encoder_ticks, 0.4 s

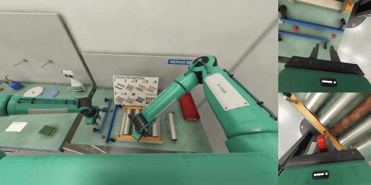R joints 89 8 -128 123 -114 59 -111, 318 -10 1024, 0 0 -100, 80 -60 0, 15. L joints 88 60 -125 124 66 -60 -24, 413 294 1032, 1 -1 -100, -100 7 -1, 37. Torso joints 886. Base. Camera 133 3 1674, 65 -1 -76, -1 -100 0
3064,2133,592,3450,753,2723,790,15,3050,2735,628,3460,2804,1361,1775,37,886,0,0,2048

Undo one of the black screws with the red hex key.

2970,2190,688,3447,727,2840,1361,0,3050,2735,628,3460,2803,1361,1774,37,886,0,0,2048
